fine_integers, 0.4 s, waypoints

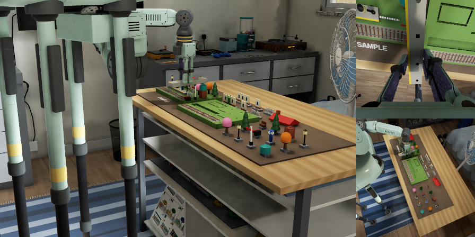R 576 70 129, 0 0 -100, -18 -98 -1, 31. Base. Camera -673 -1133 478, 68 67 -29, 70 -71 0
57597,6972,12913,-31237,2831,-30,3150,0,0,0

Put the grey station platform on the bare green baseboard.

56776,259,12895,-30518,-7375,18,2214,-4,12,0
